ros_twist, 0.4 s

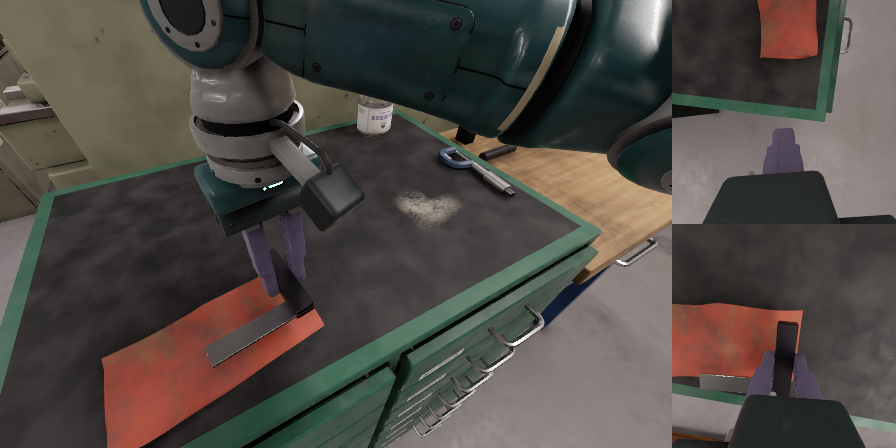R 355 -74 945, 0 0 -100, 13 -99 0, 19. L 320 223 1021, 5 -25 -97, -98 -21 0, 0. Head -28 44. Camera 173 -38 1191, 64 -34 -69, -47 -88 0

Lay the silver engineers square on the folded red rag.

right_twist: {linear: {x: 0.000, y: 0.004, z: -0.055}, angular: {x: -0.01, y: 0.00, z: 0.02}}
right_gripper: {position: 0.000}
left_twist: {linear: {x: 0.000, y: 0.000, z: 0.000}, angular: {x: 0.00, y: 0.00, z: 0.00}}
left_gripper: {position: 0.000}
head: {pan: 0.00, tilt: 0.00}
